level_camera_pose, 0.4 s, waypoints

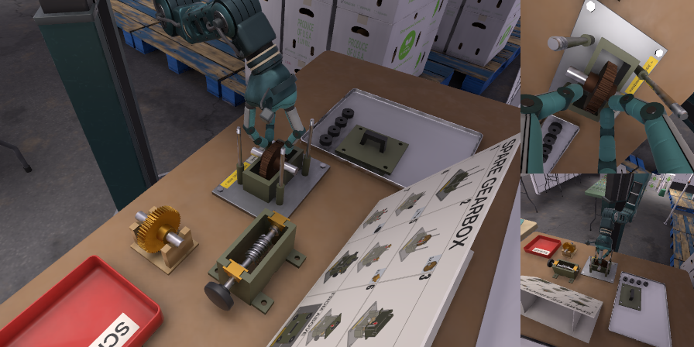R 22 456 558, 0 100 0, -82 0 58, 26, tips 0 -42 152, 9 5 153, -9 5 153. Base. Camera 571, 1 70 71, 100 -1 0
R505614390500600500418500558026t500500500i500500500m500500500 B500500500

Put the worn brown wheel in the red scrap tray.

R506619389500600500418500558026t500500501
